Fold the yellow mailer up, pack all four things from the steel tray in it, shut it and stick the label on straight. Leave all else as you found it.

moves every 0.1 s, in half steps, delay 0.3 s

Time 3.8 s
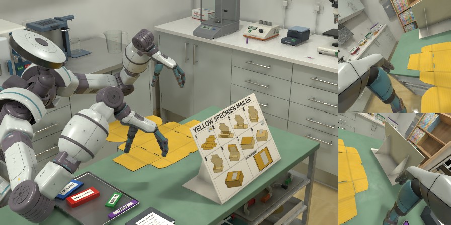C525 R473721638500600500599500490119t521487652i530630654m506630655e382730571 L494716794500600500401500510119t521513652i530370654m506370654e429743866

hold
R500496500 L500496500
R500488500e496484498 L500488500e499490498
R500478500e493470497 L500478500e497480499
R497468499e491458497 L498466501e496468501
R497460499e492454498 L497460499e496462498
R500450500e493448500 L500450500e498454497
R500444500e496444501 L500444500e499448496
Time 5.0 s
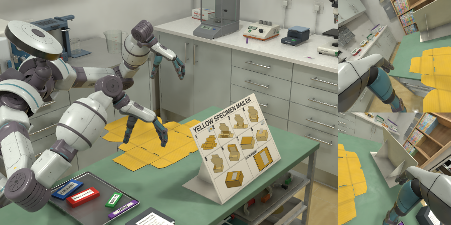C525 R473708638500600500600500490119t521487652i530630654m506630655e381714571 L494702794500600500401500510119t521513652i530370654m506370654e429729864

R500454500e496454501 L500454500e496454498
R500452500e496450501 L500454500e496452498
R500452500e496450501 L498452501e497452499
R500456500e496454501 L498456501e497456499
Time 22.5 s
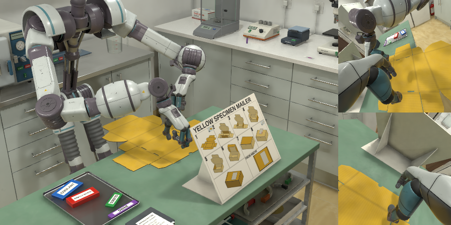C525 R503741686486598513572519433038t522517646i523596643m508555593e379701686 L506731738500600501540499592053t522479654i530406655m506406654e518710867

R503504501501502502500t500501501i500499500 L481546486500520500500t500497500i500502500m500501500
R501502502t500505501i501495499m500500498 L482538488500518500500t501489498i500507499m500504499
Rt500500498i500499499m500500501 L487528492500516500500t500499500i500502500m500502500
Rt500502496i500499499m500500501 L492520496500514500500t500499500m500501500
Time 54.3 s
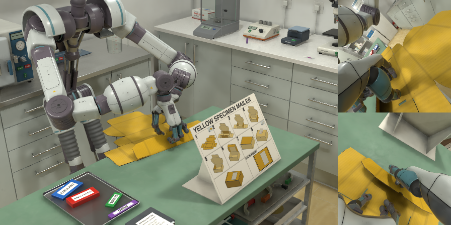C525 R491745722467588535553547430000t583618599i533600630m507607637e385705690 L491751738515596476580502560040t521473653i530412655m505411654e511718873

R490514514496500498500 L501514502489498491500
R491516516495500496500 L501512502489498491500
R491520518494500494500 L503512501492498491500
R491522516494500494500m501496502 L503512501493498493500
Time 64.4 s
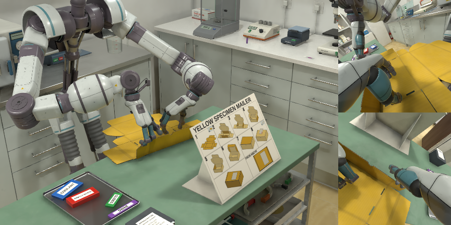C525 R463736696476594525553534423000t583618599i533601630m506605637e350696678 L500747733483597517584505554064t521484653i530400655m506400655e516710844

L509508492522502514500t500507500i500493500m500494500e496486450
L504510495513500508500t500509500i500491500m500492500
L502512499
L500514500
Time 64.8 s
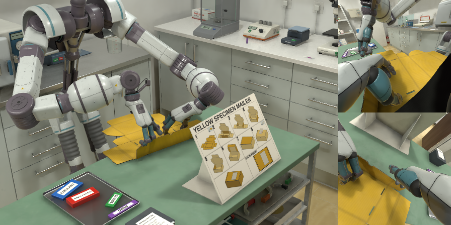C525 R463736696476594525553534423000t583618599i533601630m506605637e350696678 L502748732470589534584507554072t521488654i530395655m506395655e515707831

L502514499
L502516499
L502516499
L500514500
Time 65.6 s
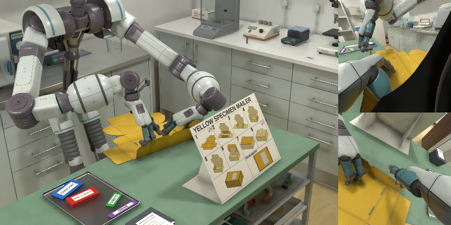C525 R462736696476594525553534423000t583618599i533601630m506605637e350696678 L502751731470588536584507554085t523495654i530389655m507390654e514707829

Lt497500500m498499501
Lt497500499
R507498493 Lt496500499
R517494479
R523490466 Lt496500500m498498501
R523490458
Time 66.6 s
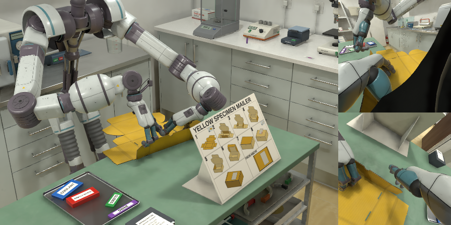C525 R466734690476594525553535423000t583618599i533601630m506605637e353695677 L503751731470588536584507554085t522495653i530389655m506389654e514708829

R472506473501468497500e453480491
R470506469502466496500 Lm498498501
R467506469502464496500
R466506467502464496500 Lt495500500
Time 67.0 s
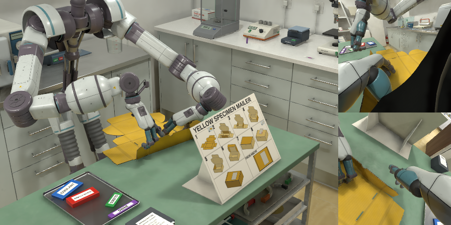C525 R463735685473594521565534432000t583618599i533601630m506605637e346692676 L502751731470588536584507554085t522495653i530389655m506390654e514708829

R466508467501464497500
R467508469501464497500
R472508473503464498500 Lt495501500m498497501
R476506475503466498500 Lt494501500
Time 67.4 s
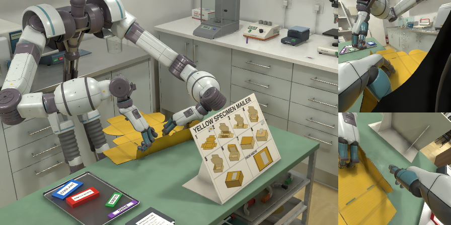C525 R456736679471594515581533451000t583618599i533601630m506605637e335689675 L502751731470588536584507554085t522495653i530389655m506390654e514708829

R482506481502470499500 L500516500
R488504486501476497500
R494502492502484499500 Lt498500500i500501500m499500500
R498502494502492499500 Lt499495500i500504500m500502500
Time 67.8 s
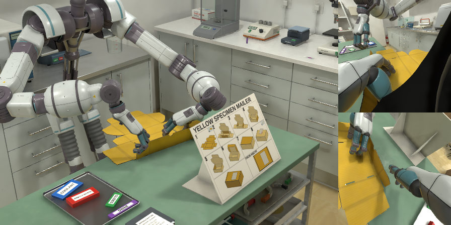C525 R449737673469595507592532476000t583618599i533601630m506605637e329686675 L502751731470588536584507554084t522494654i530389655m506390655e514708829

Lt500491500i500506500m500503500
Lt499490500i500506500
L498514501501500502500t499492500i500503500
Lt498495500i500499500m499502500
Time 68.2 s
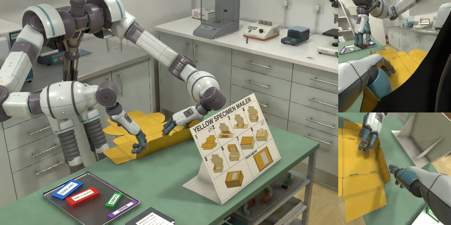C525 R448737672470595505594531483000t583618599i533601630m506605637e327686675 L503751731470588536584507554082t523494654i530393655m507390654e514707829

Lt498498500i500497500
Rt499501499i500508505m500504503
Rt496504497i501535510m500525510
Rt493507495i503555504m500551509
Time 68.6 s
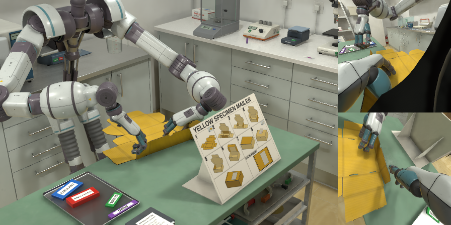C525 R449737672470595505594531483000t583618599i533601630m506605637e327686675 L503751731470588536584507553079t524491654i530395655m507390654e514707828

Rt490509495i504560485m500568490 L499514503
Rt494506496i503539480m500551482
Rt496503498m500524485
Rt498501500i500503497m500509491
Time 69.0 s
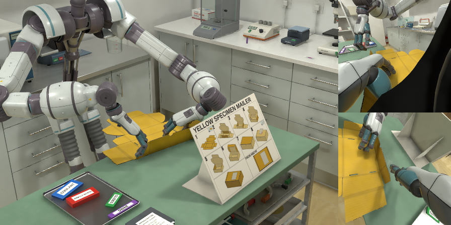C525 R449737672470595506594531483004t578623595i535649638m506647649e327686675 L503751731470588536584507553080t524492654i530393655m507390654e514707828

Rt499498503i500495505m500494505
Rt498490512i502483516m500438526
Rt491481519i503476520m501380501
Rt481476519i503473518m501385448
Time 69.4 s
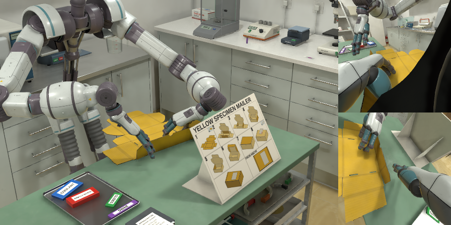C525 R449737672470595506594531483032t573628592i538675622m506685630e327686675 L503751731470588536584507553080t524492654i530393655m507390654e514707828

Rt475480513m501435431
Rt483488505i500489506m500484457
Rt491496501i499492504m500498487
Rt498496501m500500492
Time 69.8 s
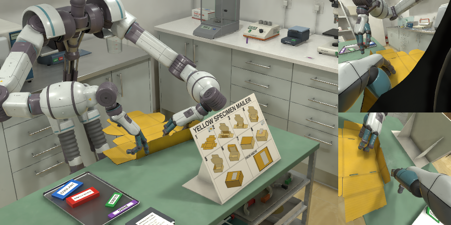C525 R448737672470595505594531483000t557606614i541646644m507554611e327686675 L503751731470588536584507553080t524492654i530393655m507390654e514707828

R500502500t500497501m500501494 Li500499500m499501501
R496508505500498500500 Lt498500500
R489516509500494500500t500499500 Li500498500
R483520514500492500500 Lt498501500m499500500
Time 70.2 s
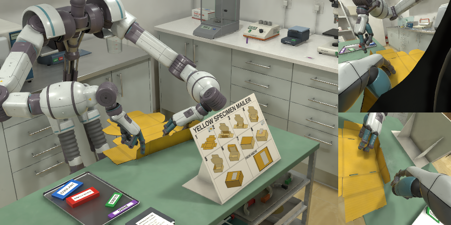C525 R448737672470595505594531483000t544597617i540636649m507549583e327686675 L503751731470588536584507553080t524492654i530393655m507390654e514707828

R478518517500492500500
R476510521499496498500 Lt498502500i500499500
R476504526499498496500
R477500527500500493500e462488504
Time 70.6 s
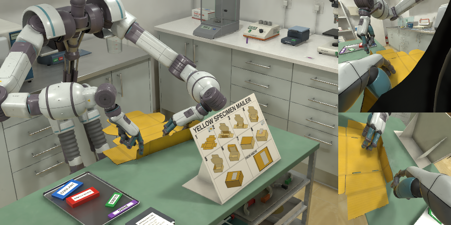C525 R446740674470595504594531487000t545596617i540636649m507550581e324686676 L503751731470588536584507553081t524492654i530391655m507390654e514707828

R478500529500500493500
R482500534499500491500
R485502539501500490500
R493504543499500488500 Li500499500
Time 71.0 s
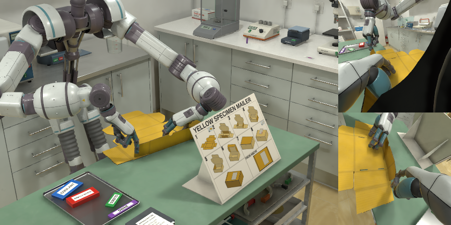C525 R441741679473596503595527487000t545596617i540636649m507550580e316685677 L502751731470588536584507553081t524492654i530391655m507390654e514708828

R500504543499500488500
R507504543499498488500
R514504539500498486500i501500500
R519508535498500487500i501501500
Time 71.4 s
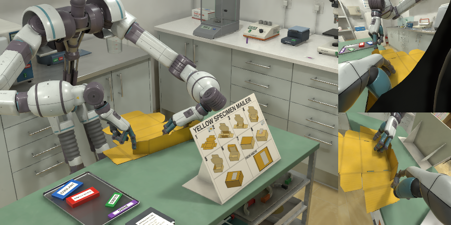C525 R439741687480598502597520487000t545596617i539636650m507550580e310685678 L502751731470588536584507553081t524492654i530390655m507390654e514708828

R523508531499500488500
R527508526499500491500i501501500
R531506521500500493500
R531506518i501501500
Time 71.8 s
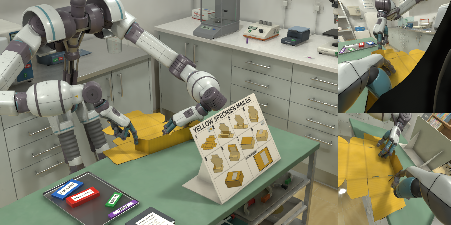C525 R442742695489599501599511487000t545596617i540635650m507550580e309687680 L502751731470588536584507553082t524492654i530390655m507390654e514708828

R529506512499498496500
R529506507
R528504503i501502499
R528504498
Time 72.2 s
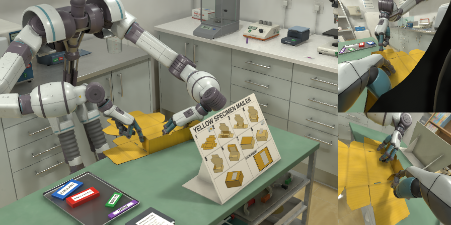C525 R447743699493600501599507487000t545596617i540636650m507550580e313691680 L502751731470588536584507553082t524492654i530390655m507390654e514708828

R527504497i501503499
R521504498i500502499
R515502497i500502499
Ri500500499
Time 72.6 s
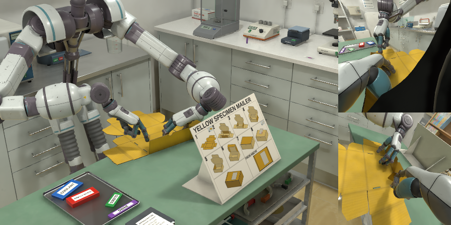C525 R453743700495600500599505488000t545596617i541637650m507550580e318694680 L502751731470588536584507553082t524492654i530390655m507390654e514708828

Ri500501499
R502502499i500500499
hold
hold
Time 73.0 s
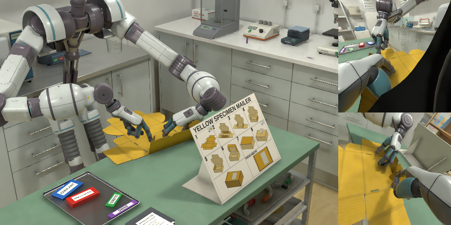C525 R455743699495600500599505488000t545596617i541637649m507550580e320695680 L502751731470588536584507553082t524492654i530390655m507390654e514708828

Ri500501500
R500502500
R497502502i499500501
R489500505i499499501e487488499
R478498507
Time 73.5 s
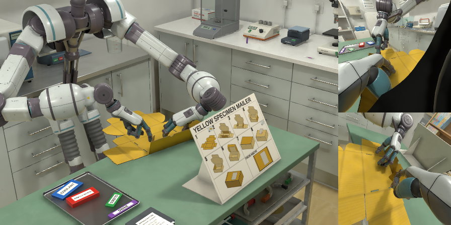C525 R455743699495600500599505488000t545596617i541637649m507550580e319695680 L502751731470588536584507553082t524492654i530390655m507390654e514708828

R469496508
R465498512
R461498509
R457498504501500494500
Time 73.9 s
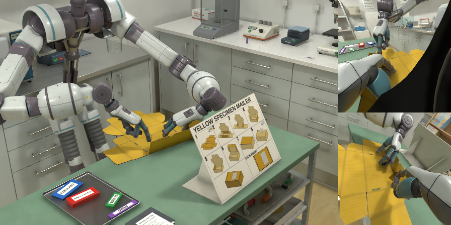C525 R452743701495600500599505487000t545596617i540636650m507550580e315692680 L503751731470588536584507553081t524492654i530390655m507390654e514707828

R453500498501500490500
R447500492499500484500
R443502487498502482500
R439502488498502479500
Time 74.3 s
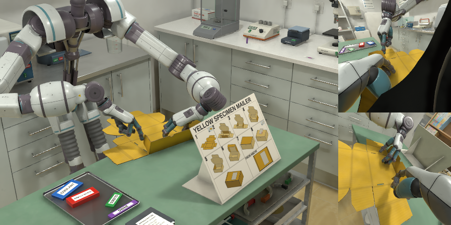C525 R443742702497600500599503487000t545596617i540636650m507550580e305688682 L503751731470588536584507553081t524492654i530390655m507390654e514707828

R440502492498500479500
R436504497497500478500
R435506503497500478500
R438510508498500479500i501500500
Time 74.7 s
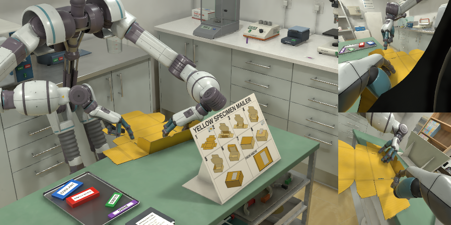C525 R432742700510599498599490487000t545596617i540636650m507550580e286676686 L503751731470588536584507553082t524492654i530390655m507390654e514707828

R443510509498500479500
R448512508498500482500
R458512509500498486500
R467512508499498488500
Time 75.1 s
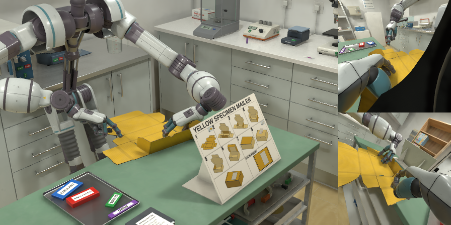C525 R420743701525597496596475487000t545596617i540636650m507550580e272660692 L502751731470588536584507553082t524492654i530390655m507390654e514707828

R473512506499500491500
R473510506499500491500
R473508506499500491500
R471512507499500491500
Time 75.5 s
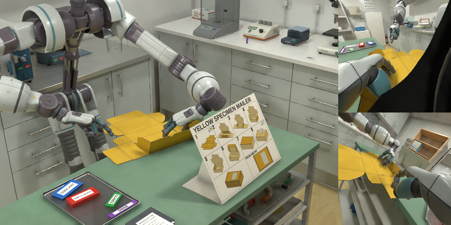C525 R412745703535594495593465488000t545596617i540636650m507550580e268650694 L503751731470588536584507553082t524492654i530390655m507390654e514707828

R471514507499500488500
R471514507498500487500
R472514509498500487500
R472518512497500485500
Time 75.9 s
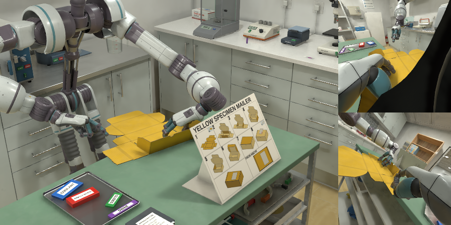C525 R406747705541591494590459488000t545596617i540636650m507550580e267644695 L503751731470588536584507553082t524492654i530390655m507390654e514707828

R468526514498500479500
R467534519497500473500
R475544524496502469500
R483556526495502467500
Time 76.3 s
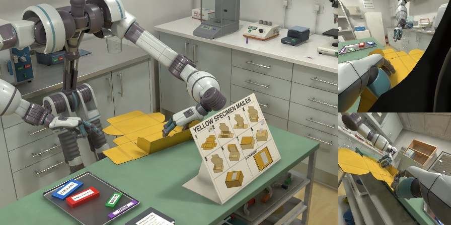C525 R400749707550586492585449489000t545596617i540636650m507550580e266643695 L503751731470588536584507553082t524492654i530390655m507390654e514707828

R493570529495504467500
R498578533494504466500
R504582538496504464500
R510578537495504467500
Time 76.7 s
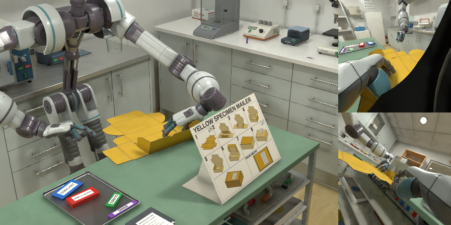C525 R396758711567573490572432490000t545596617i540636650m507550580e266658697 L503751731470588536584507553082t524492654i530390655m507390654e514707828

R517574537496504469500e523630535
R527564533496504472500
R540554531494506477500
R550544529495506482500
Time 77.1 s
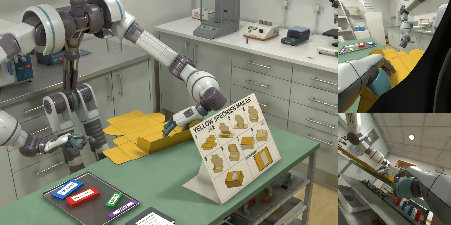C525 R397773719583555486554416491000t545596617i540636650m507550580e268685704 L502751731470588536584507553082t524492654i530390655m507390654e514707828

R562540528496506483500
R570534526497506485500
R574526528498506487500
R573516530499504491500
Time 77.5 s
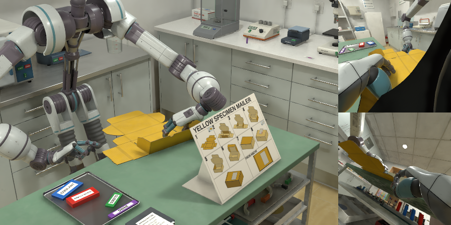C525 R406782725590539481539408492000t545596617i540636650m507550580e275707711 L502751731470588536584507553082t524492654i530390655m507390654e514708828

R574508535
R578502537500502500500
R582500539
R585498542
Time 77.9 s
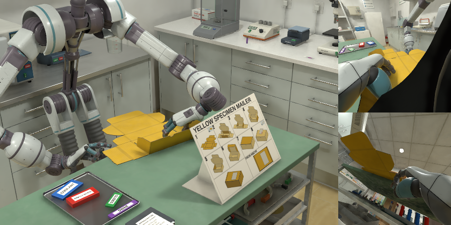C525 R421787731593531478530405493000t545596617i540636650m507550580e284721718 L502751731470588536584507553082t524492654i530390655m507390654e514708828

R587496543498502501500
R587496543
R585498544501502502500
R581498542
